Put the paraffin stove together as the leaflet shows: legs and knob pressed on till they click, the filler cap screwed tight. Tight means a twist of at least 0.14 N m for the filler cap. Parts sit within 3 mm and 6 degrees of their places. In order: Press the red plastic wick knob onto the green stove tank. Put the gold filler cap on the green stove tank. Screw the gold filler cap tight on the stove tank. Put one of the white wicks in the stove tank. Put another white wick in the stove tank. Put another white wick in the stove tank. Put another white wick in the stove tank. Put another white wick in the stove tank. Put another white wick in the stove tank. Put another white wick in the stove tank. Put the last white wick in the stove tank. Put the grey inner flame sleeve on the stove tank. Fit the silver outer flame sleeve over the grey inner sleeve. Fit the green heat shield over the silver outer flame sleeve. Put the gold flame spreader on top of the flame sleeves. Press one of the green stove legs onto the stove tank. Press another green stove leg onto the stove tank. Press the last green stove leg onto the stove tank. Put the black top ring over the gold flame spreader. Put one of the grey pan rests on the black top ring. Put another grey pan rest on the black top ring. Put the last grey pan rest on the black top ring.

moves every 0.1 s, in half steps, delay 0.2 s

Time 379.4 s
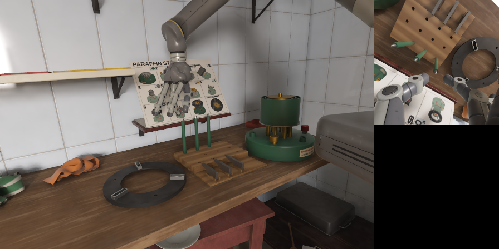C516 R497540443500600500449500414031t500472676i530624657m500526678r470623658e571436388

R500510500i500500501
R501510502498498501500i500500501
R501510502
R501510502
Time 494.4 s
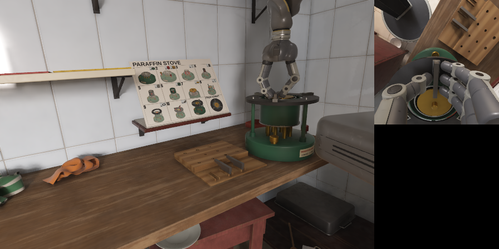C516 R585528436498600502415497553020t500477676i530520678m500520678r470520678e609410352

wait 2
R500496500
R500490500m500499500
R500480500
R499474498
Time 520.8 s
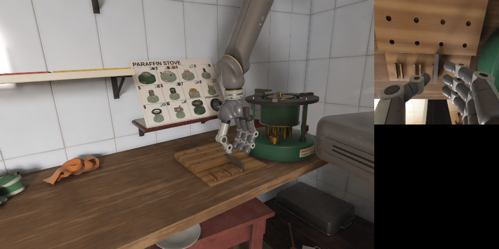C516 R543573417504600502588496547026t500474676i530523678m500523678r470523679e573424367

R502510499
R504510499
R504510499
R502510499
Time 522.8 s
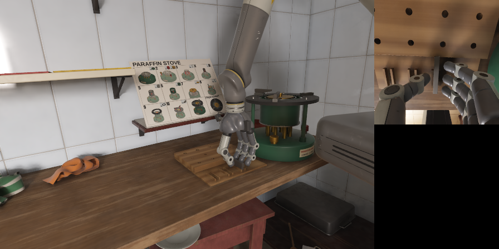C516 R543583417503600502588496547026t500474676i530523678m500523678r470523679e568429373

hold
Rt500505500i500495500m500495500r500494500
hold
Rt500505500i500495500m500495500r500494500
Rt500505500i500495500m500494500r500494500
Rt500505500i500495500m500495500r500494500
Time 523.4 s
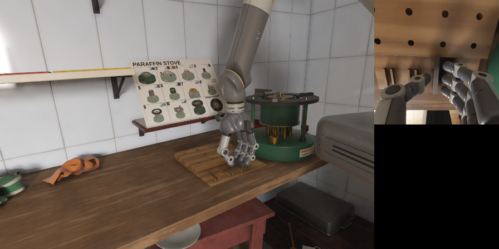C516 R543583417503600502588496547019t500478676i530520678m500520678r470519679e568429373

Rt500505500i500495500m500494500r500494500
Rt500505500i500495500m500494500r500494500
Rt500501500i500495500m500494500r500493499
Rt500503499i500499499m500498499r500497499
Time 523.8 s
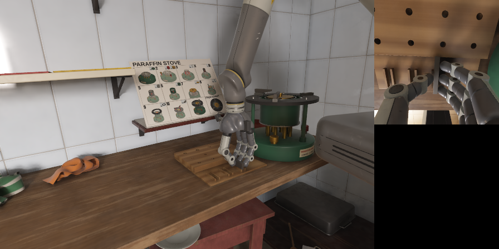C516 R543583417503600502588496547008t500482676i530514678m500514678r470513679e568429373

Rt500508496i500497498m500497498r500496497
Rt500514494i500496498m500495497r500494497
Rt500515494i500494498m500494497r500493497
Rm500493497r500492497
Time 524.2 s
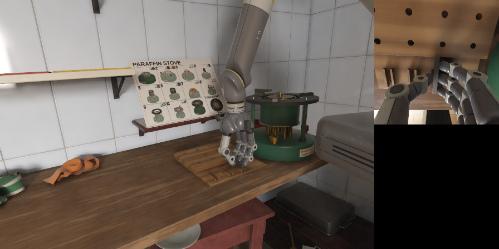C516 R543583417503600502588496547006t500483676i530513678m500512678r470511678e568429373

hold
Ri500493497
hold
hold
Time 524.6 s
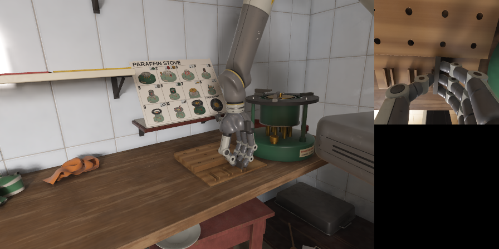C516 R543583417503600502588496547005t500484676i530513678m500512678r470512678e568429373

R500498500
R502494499
R501492497
R501490497
R502488499
R500488500
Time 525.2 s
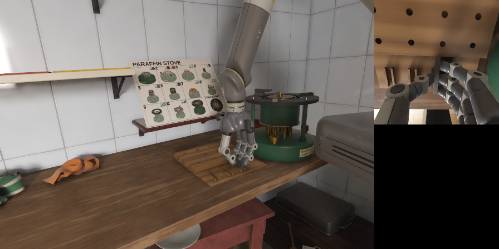C516 R543582416503600502588496547005t500484676i530513678m500512678r470512678e569428372

R500488500
R499488498
R499490498
R500492500
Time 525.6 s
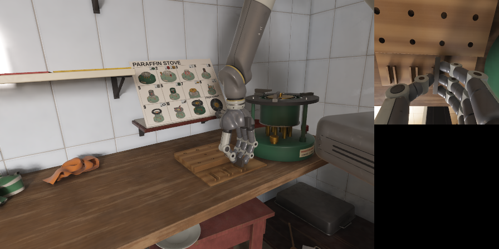C516 R544580416503600502588496547005t500484676i530513678m500512678r470512678e570426370

R500494500
hold
hold
hold
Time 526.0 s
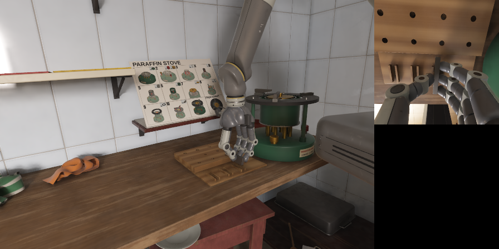C516 R543578416503600502588496547005t500484676i530513678m500512678r470512678e571426370

R502492499
R502482499500498500500
R503470497500496500500
R502460495500496500500
R504446494499494498500
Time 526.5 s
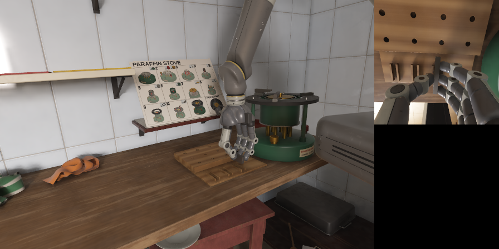C516 R544576416503600502588496547005t500484676i530513678m500512678r470512678e572425369

R507436491497492499500
R507432489498490501500
R509434490500490500500
R512432491499490498500
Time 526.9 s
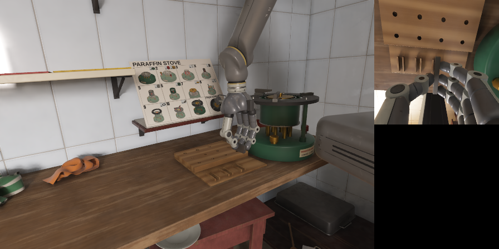C516 R545563414503600502585497552005t500484676i530513678m500512678r470511678e582417360

R514430493499488498500
R517430494499488498500
R519432493499488498500
R518432497499488498500
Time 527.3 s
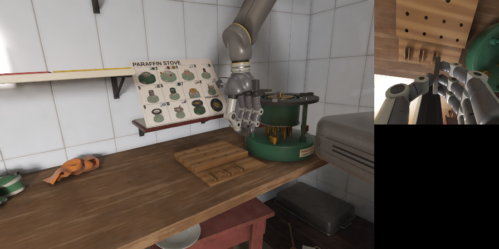C516 R548548412503600502580496559005t500484676i530513678m500512678r470511678e593412352

R519432499499488498500
R522432501498486501500
R523432500498486501500
R529438504499486498500
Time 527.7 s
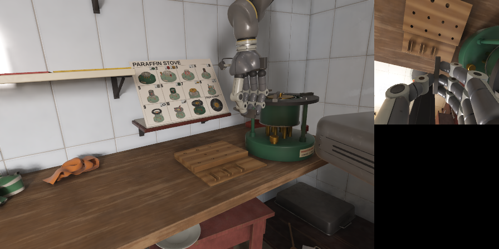C516 R552533411503600503574496567005t500484676i530513678m500512678r470511678e604409345

R536448510499486498500
R545462517499484498500
R553474523499482498500
R562484528499480498500
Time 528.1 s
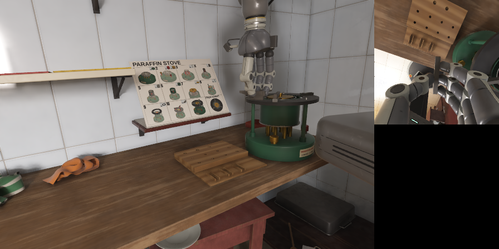C516 R558521412503600503568496574005t500484676i530513678m500512678r470511678e611408340

R568490534500480500500
R568496534500482500500
R566498533499482498500
R564498534499480498500
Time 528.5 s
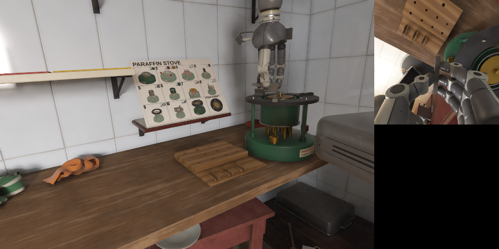C516 R573517419502600503554496584005t500484676i530513678m500512678r470511678e616408338

R566498535500480500500
R571498536500480500500
R569498536502482499500
R564500540502480499500
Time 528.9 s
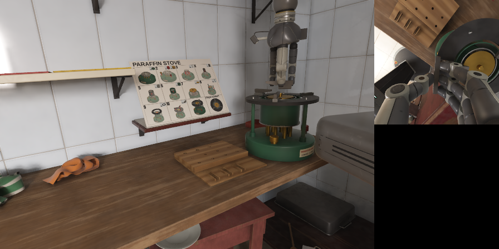C516 R588517427502600503541497591005t500484676i530513678m500512678r470511678e616408339

R561504544501478497500
R556506548501480497500
R552504547502480499500
R550504548504478500500
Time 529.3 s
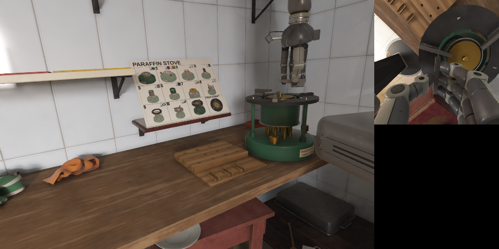C516 R600517435501600504528496596005t500484676i530513678m500512678r470511678e614409343

R548508550504476499500
R543510546502478499500e474508544
R536512540502482499500
R529512532504488499500
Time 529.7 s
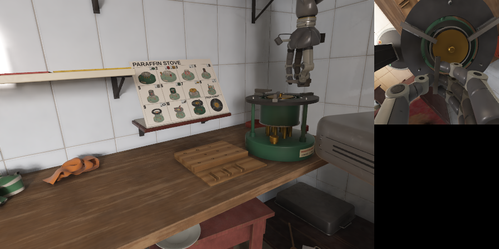C516 R611519446501600505511495599005t500484676i530513678m500512678r470511678e609410352

R525512523502492499500
R516514515
R511514513
R507512508502500499500
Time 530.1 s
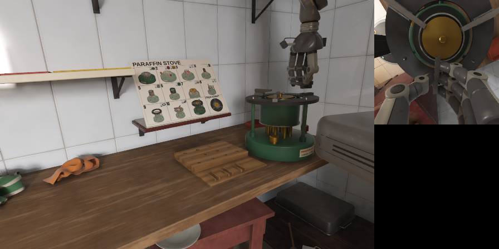C516 R618521453500600506501494600005t500484676i530513678m500512678r470511678e605412360

R506508504
R505504502
R503502503
R501502502
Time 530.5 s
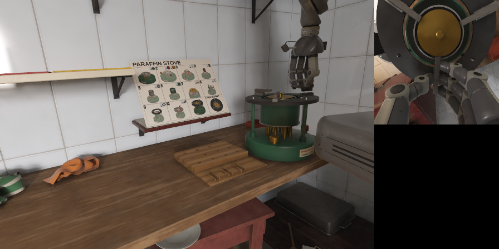C516 R620524455501600506500494600005t500484676i530513678m500512678r470511678e604413363

hold
hold
hold
hold
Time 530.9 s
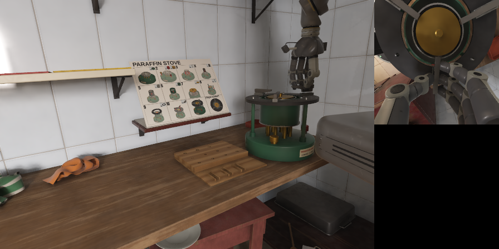C516 R620525455501600507500493600005t500484676i530513678m500512678r470511678e604413364

R500500500
R500502500
hold
R498502501
R499502498
hold
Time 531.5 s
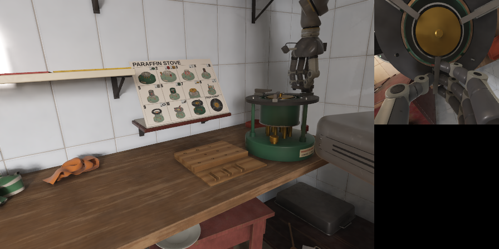C516 R620525455501600507500493600005t500484676i530513678m500512678r470511678e604413364

hold
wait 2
R501500502
hold
R500502500
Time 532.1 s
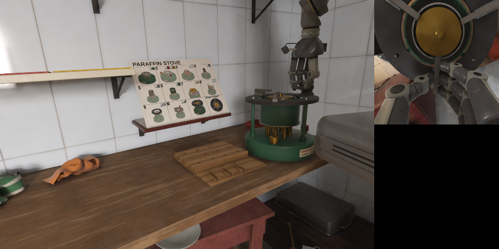C516 R620526455501600507500493600005t500484676i530513678m500512678r470511678e604413364

R500502500
R500502500
hold
R500502500
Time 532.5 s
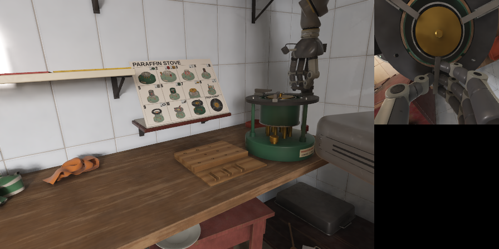C516 R620526455501600507500493600005t500484676i530513678m500512678r470511678e604413364

hold
hold
R500500500
hold
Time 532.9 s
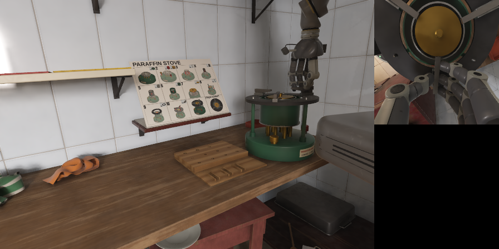C516 R620526456501600507500493600005t500484676i530513678m500512678r470511678e604413365

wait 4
R500500500
hold
R500502500
R500504500
hold
R500502500
R500502500
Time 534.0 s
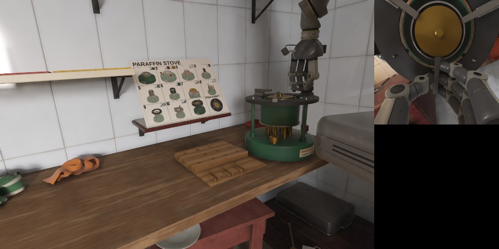C516 R620527456501600507500493600005t500484676i530513678m500512678r470511678e603413365

R500502500
R500502500
R500504500
hold
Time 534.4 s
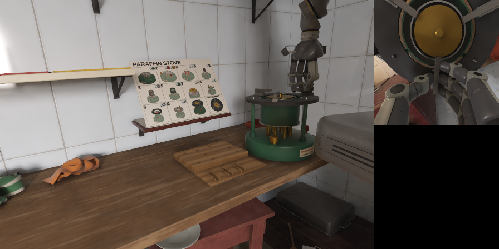C516 R620528456501600507500493600005t500484676i530513678m500512678r470511678e603414365

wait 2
Rt500506498i500497499m500496499r500496499
Rt500499500i500499500m500499500r500499500
Rt500498500i500502500m500502500r500501500
Rt500497500i500503500m500503500r500503500
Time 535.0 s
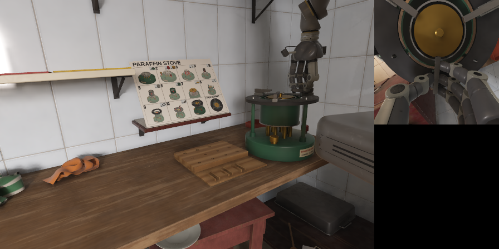C516 R620528456501600507500493600006t500484676i530513678m500513678r470512679e603414365

Rt500497500i500504500m500504500r500504500
Rt500494500i500507500m500508500r500509500
Rt500495500r500508499
Rt500497500
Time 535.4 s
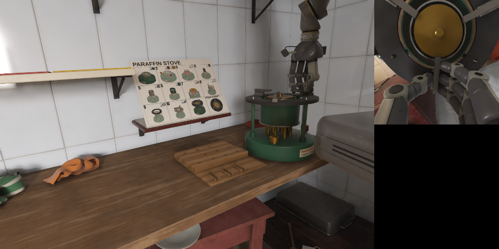C516 R620528456501600507500493600012t500480676i530516678m500516678r470515679e603414365

hold
Rr500501500
hold
hold
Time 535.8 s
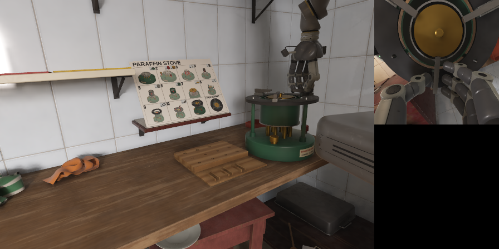C516 R620528456501600507500493600022t500476676i530522678m500522678r470522678e603414365

R500496500
R500492500
R500482500
R502474499
R502468499
R499466498
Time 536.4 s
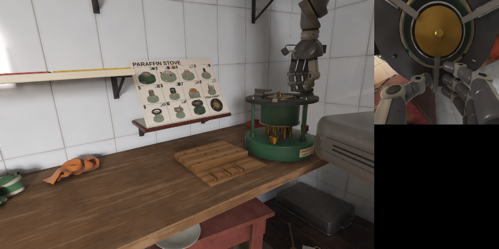C516 R620525456501600507500493600022t500476676i530522678m500522678r470522678e604413364

R496468495
R492470490500498500500t500496500i500504500m500504500r500503500
R482474481498494501500t500488500i500512500m500512500r500512500
R469480469496492501500t500480500i500519500m500519500r500519500
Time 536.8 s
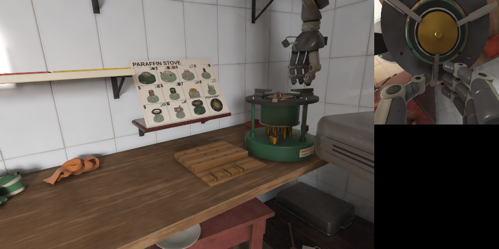C516 R620519455501600507500493600022t500476676i530522678m500522678r470522678e606412361

R458484456496490500500t500479500i500520500m500520500r500520500
R448486447496486500500r500514500
R444488442496486500500
R442488442496486500500i500503500
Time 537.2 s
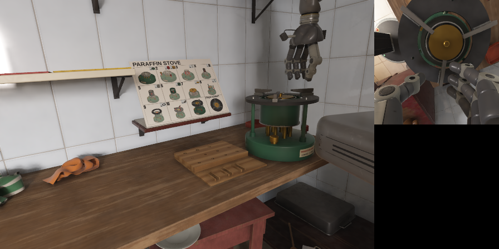C516 R612514447500600505493495600059t500458676i530541678m500541679r470541678e610409350

R441488445496484500500
R441490445494484500500t500496500i500504500m500504500r500504500
R437494446496486500500t500489500i500511500m500510500r500511500
R431498453498486501500i500510500m500510500r500510500
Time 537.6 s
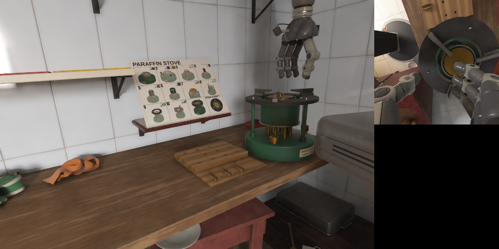C516 R600511434500600503481497598069t500453676i530545678m500545678r470545678e616408340

R428498454496484501500
R424500456498484501500
R420500457498484501500
R420500457498484501500
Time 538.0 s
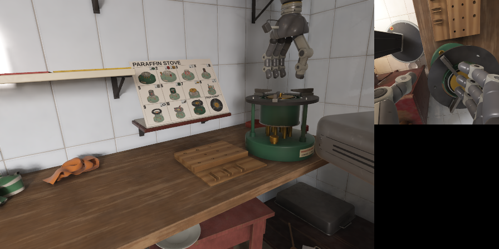C516 R586511425500600501472499596088t500444676i530554678m500554678r470555678e618408337

R424500462498486501500
R429500463501486502500
R428500461501484502500
R426500457498484501500
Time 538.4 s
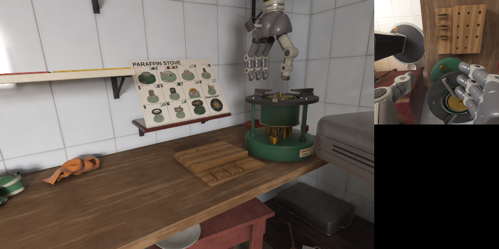C516 R567511414501600501459500591090t500442676i530555678m500555678r470555678e617408336

R429500463498486501500
R436500470499488503500
R456500478501492502500
R475500486501494502500
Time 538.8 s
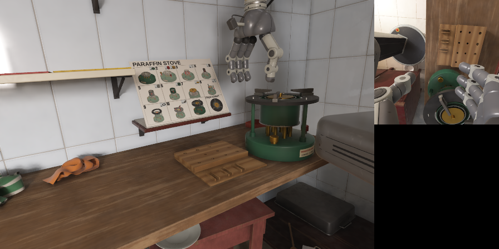C516 R553511406501600501450500587090t500442676i530555678m500555678r470555678e614408337

R489500493
hold
R500500500
hold
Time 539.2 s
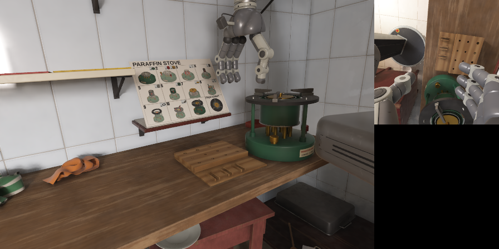C516 R546511403500600501446499584090t500442676i530555678m500555678r470555678e613408338

hold
hold
hold
hold
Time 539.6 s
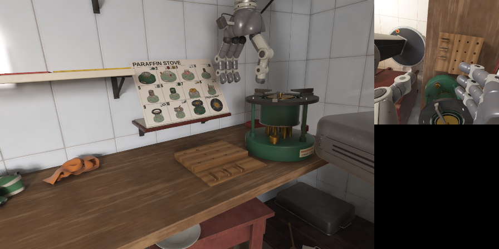C516 R546511403499600501446499584090t500442676i530555678m500555678r470555678e613408338

hold
hold
hold
hold
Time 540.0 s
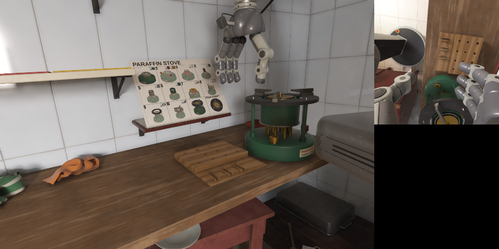C516 R546511403499600501446499584090t500442676i530555678m500555678r470555678e613408338

done
